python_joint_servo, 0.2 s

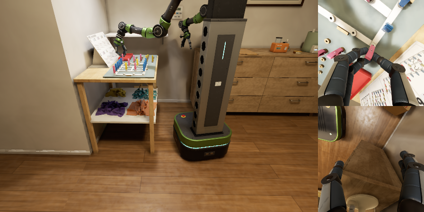R joints -23 55 21 -1 -116 4, 618 0 867, 2 -6 -100, 94 35 0, 126, tips 0 -75 146, 12 74 147, -12 74 147. L joints 57 23 76 -26 -79 -131, 350 702 853, 0 -13 -99, -28 95 -13, 0, tips 0 8 145, 12 -14 147, -12 -4 145. Torso joints 657. Base. Camera -1268 636 1188, 87 -15 -48, -17 -99 0
right.servo_j([-0.408, 0.955, 0.366, -0.018, -2.019, 0.073])
right.gripper.move(0.126)
right.move_thumb(0.000, -0.075, 0.146)
right.move_index(0.012, 0.074, 0.147)
right.move_middle(-0.012, 0.074, 0.147)
left.servo_j([0.994, 0.406, 1.322, -0.452, -1.373, -2.287])
left.gripper.move(0.000)
left.move_thumb(0.000, 0.008, 0.145)
left.move_index(0.012, -0.014, 0.147)
left.move_middle(-0.012, -0.004, 0.145)
torso.move(0.657)
base.move(0.000, 0.000, 0.000)

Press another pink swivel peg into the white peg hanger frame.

left.servo_j([1.005, 0.408, 1.286, -0.429, -1.332, -2.303])
left.move_thumb(0.000, 0.001, 0.141)
left.move_index(0.012, -0.002, 0.142)
left.move_middle(-0.012, -0.002, 0.145)
